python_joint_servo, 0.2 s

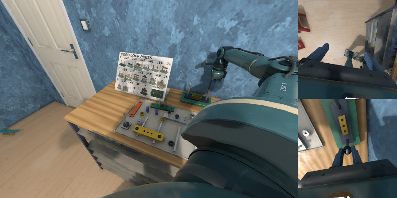R joints 50 96 -56 56 96 -87 -65, 267 -744 950, 0 0 -100, 44 -90 1, 25. L joints 97 75 -78 129 94 -99 63, 365 301 1037, 17 3 -98, 17 -99 0, 110. Torso joints 377. Base. Head -42 38. Camera 93 -58 1318, 58 -53 -62, -67 -74 0
right.servo_j([0.866, 1.671, -0.970, 0.971, 1.681, -1.518, -1.133])
right.gripper.move(0.025)
left.servo_j([1.688, 1.306, -1.360, 2.245, 1.641, -1.728, 1.108])
left.gripper.move(0.110)
torso.move(0.377)
base.move(0.000, 0.000, 0.000)
head.move(-0.734, 0.666)

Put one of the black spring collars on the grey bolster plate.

right.servo_j([0.860, 1.671, -0.982, 0.973, 1.691, -1.504, -1.133])
right.gripper.move(0.000)
head.move(-0.732, 0.666)
